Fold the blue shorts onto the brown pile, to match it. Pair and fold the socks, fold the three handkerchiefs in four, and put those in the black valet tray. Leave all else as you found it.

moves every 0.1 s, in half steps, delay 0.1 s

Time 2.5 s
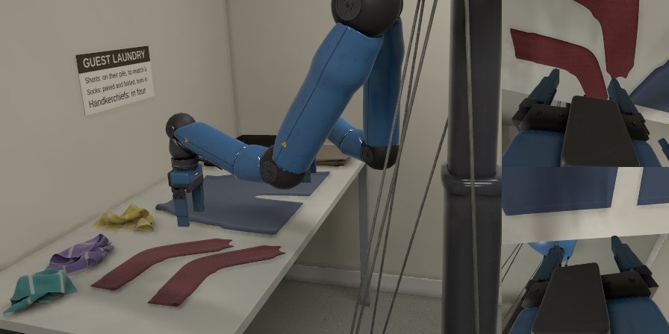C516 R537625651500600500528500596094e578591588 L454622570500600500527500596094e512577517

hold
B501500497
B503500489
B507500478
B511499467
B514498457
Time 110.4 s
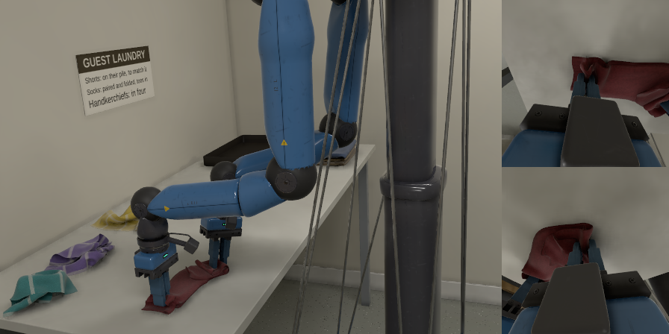C516 R468652561483598491587519545016e551575590 L439651518500600500543500590007e514576496

R500504500500500498495
R498504498
R498504498
hold
R498504498
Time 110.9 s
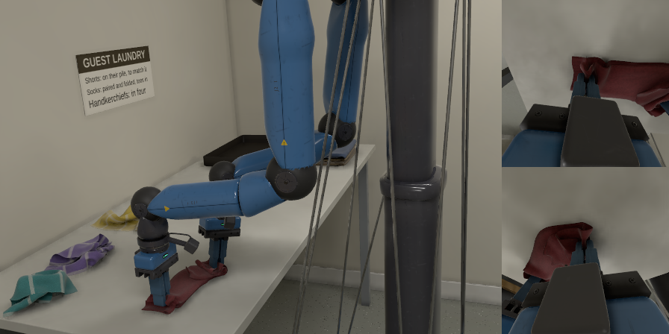C516 R467652561483598490587519545007e551575590 L439651518500600500543500590007e514576496

hold
R498502498
hold
hold
hold
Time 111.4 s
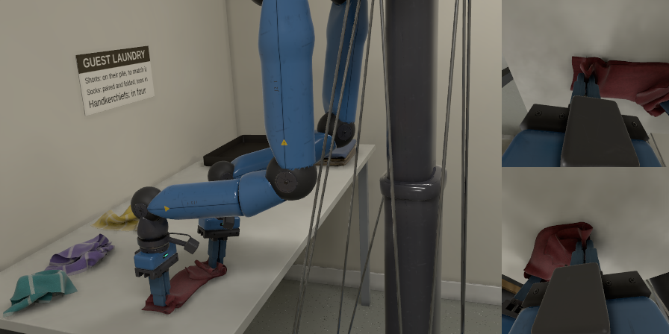C516 R466652560483598490587519545007e550575590 L439651518500600500543500590007e514576496

L500498498500500500519
L500498498500498500523
L500494500
L500488500498500500535
L500480498
L500476498500500500531
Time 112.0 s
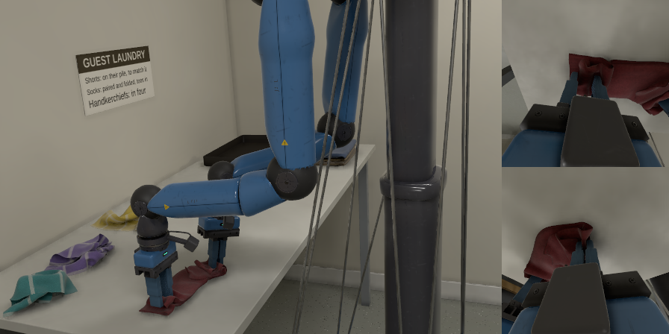C516 R466652560483598490587519545007e550575590 L439650518500600500542500591037e515576496

L500482500
R500504500 L500492500500500498533
L500502502
L503510504500500500500
L503518505
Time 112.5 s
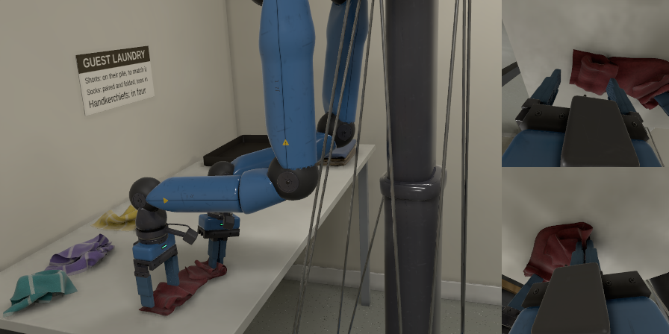C516 R466652560483598490587519545007e550575590 L440646518500600500542500591089e515576496

L503522504
L500522502
L498518500
L497512495
L494504489
